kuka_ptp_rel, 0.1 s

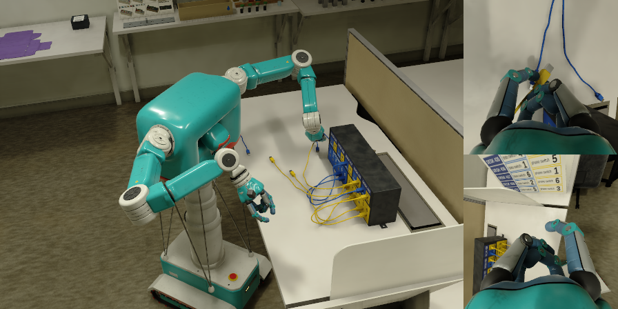R joints 64 78 -38 118 -112 82 53, 531 -335 1024, 64 0 -77, -77 0 -64, 0, tips 0 18 96, 19 0 123, 0 -16 68, -18 0 123. L joints 74 75 -96 117 -112 94 155, 363 455 776, -10 57 -82, -1 82 57, 0, tips 0 -18 96, 12 0 120, 0 16 67, -12 0 120. Torso joints 359. Base. Camera 1042 -1275 2014, -45 68 -58, 85 52 -7

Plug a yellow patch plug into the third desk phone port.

R: PTP_REL {A1 -0.03, A2 -0.02, A3 -0.02, A4 0.10, A5 -0.06, A6 0.02, A7 0.09}
L: PTP_REL {A1 1.48, A2 -3.36, A3 0.85, A4 2.69, A5 -0.43, A6 3.59, A7 2.72}
